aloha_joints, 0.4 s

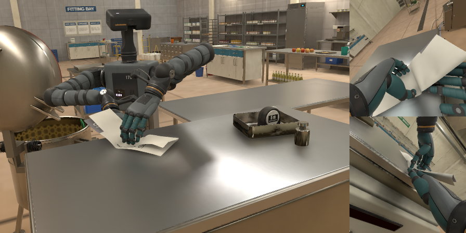R joints 81 12 -87 105 -151 58 -115, 458 164 1122, 30 27 -91, 68 61 41, 30, tips 55 104 74, 27 144 97, 4 153 102, -18 145 97, -40 123 86. L joints -44 129 38 86 123 -37 8, 552 248 1189, 5 -19 -98, -97 21 -9, 55, tips 15 -12 124, 21 -82 126, 4 -82 125, -13 -83 122, -28 -84 109. Torso joints 845. Camera 1368 670 1509, -91 -32 -28, -32 95 -4
[-0.761, 2.252, 0.656, 1.504, 2.144, -0.643, 0.142, 0.57, 0.015, -0.012, 0.124, 0.021, -0.082, 0.126, 0.004, -0.082, 0.125, -0.013, -0.083, 0.122, -0.028, -0.084, 0.109, 1.422, 0.208, -1.519, 1.829, -2.629, 1.016, -2.005, 0.31, 0.055, 0.104, 0.074, 0.027, 0.144, 0.097, 0.004, 0.153, 0.102, -0.018, 0.145, 0.097, -0.040, 0.123, 0.086, 0.845]

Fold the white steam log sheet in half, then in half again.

[-0.815, 2.237, 0.767, 1.285, 2.257, -0.829, -0.079, 0.58, 0.015, -0.012, 0.124, 0.021, -0.081, 0.126, 0.004, -0.082, 0.125, -0.013, -0.082, 0.122, -0.027, -0.084, 0.109, 1.423, 0.207, -1.518, 1.834, -2.630, 1.021, -2.003, 0.31, 0.056, 0.104, 0.074, 0.027, 0.144, 0.097, 0.004, 0.153, 0.102, -0.018, 0.145, 0.097, -0.040, 0.123, 0.086, 0.845]
